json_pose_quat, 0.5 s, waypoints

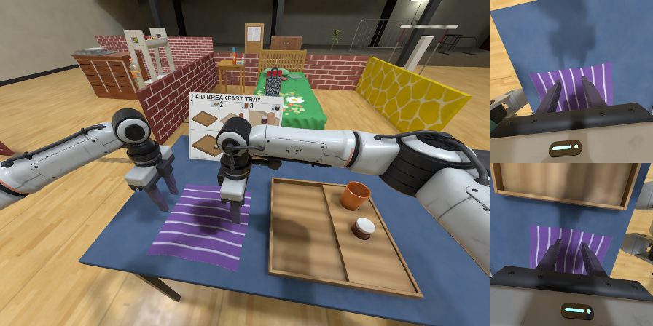R 424 42 81, 0 0 -100, -99 11 0, 52. L 449 265 82, 0 0 -100, 99 -10 0, 52. Base. Camera 154 5 511, 75 5 -66, 7 -100 0
{"right": {"position": [0.424, 0.042, 0.081], "rotation": [0.002, -0.669, 0.744, -0.001], "gripper": 0.052}, "left": {"position": [0.449, 0.265, 0.082], "rotation": [0.000, -0.743, -0.669, -0.002], "gripper": 0.052}, "base": [0.000, 0.000, 0.000]}

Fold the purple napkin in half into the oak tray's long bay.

{"right": {"position": [0.425, 0.045, 0.010], "rotation": [0.002, -0.674, 0.738, 0.000]}, "left": {"position": [0.446, 0.270, 0.011], "rotation": [-0.002, -0.741, -0.672, 0.001]}, "base": [0.000, 0.000, 0.001]}
